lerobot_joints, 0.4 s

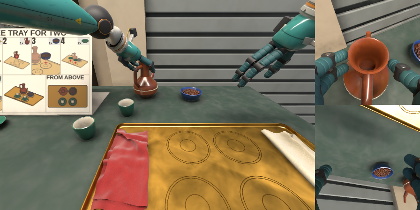R joints 90 76 -88 100 88 -50 -68, 556 -277 148, 39 17 -91, -42 91 0, 112, tips 0 -66 146, 12 64 147, -12 64 147. L joints 82 35 -74 60 -112 31 -69, 733 55 125, 66 -39 -64, -51 -86 0, 60, tips 0 40 146, 12 -37 147, -12 -37 147. Torso joints 480. Base. Head 0 30. Camera 199 0 259, 87 0 -50, 0 -100 0
{"right_j1.pos": 89.9, "right_j2.pos": 76.4, "right_j3.pos": -88.1, "right_j4.pos": 100.4, "right_j5.pos": 87.8, "right_j6.pos": -50.1, "right_j7.pos": -68.4, "right_grip.pos": 89, "right_thumb_x.pos": 0.0, "right_thumb_y.pos": -65.5, "right_thumb_z.pos": 145.8, "right_index_x.pos": 11.5, "right_index_y.pos": 63.6, "right_index_z.pos": 146.9, "right_middle_x.pos": -11.5, "right_middle_y.pos": 64.1, "right_middle_z.pos": 147.1, "left_j1.pos": 82.4, "left_j2.pos": 35.3, "left_j3.pos": -74.2, "left_j4.pos": 60.1, "left_j5.pos": -111.8, "left_j6.pos": 31.4, "left_j7.pos": -69.3, "left_grip.pos": 48, "left_thumb_x.pos": 0.0, "left_thumb_y.pos": 40.3, "left_thumb_z.pos": 145.8, "left_index_x.pos": 11.5, "left_index_y.pos": -37.4, "left_index_z.pos": 146.8, "left_middle_x.pos": -11.5, "left_middle_y.pos": -37.0, "left_middle_z.pos": 146.7, "t1.pos": 479.8, "forward.pos": 0.0, "left.pos": 0.0, "turn_left.pos": 0.0, "pan.pos": 0.0, "tilt.pos": 29.9}

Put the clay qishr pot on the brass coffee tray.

{"right_j1.pos": 89.9, "right_j2.pos": 76.4, "right_j3.pos": -88.1, "right_j4.pos": 100.4, "right_j5.pos": 87.8, "right_j6.pos": -50.1, "right_j7.pos": -68.4, "right_grip.pos": 89, "right_thumb_x.pos": 0.0, "right_thumb_y.pos": -65.4, "right_thumb_z.pos": 145.9, "right_index_x.pos": 11.5, "right_index_y.pos": 63.6, "right_index_z.pos": 146.8, "right_middle_x.pos": -11.5, "right_middle_y.pos": 64.4, "right_middle_z.pos": 147.0, "left_j1.pos": 82.4, "left_j2.pos": 35.1, "left_j3.pos": -74.2, "left_j4.pos": 59.9, "left_j5.pos": -112.1, "left_j6.pos": 31.3, "left_j7.pos": -69.2, "left_grip.pos": 37, "left_thumb_x.pos": 0.0, "left_thumb_y.pos": 29.3, "left_thumb_z.pos": 143.8, "left_index_x.pos": 11.5, "left_index_y.pos": -29.2, "left_index_z.pos": 145.3, "left_middle_x.pos": -11.5, "left_middle_y.pos": -29.3, "left_middle_z.pos": 145.2, "t1.pos": 479.8, "forward.pos": 0.1, "left.pos": -0.2, "turn_left.pos": 0.0, "pan.pos": 0.0, "tilt.pos": 29.8}
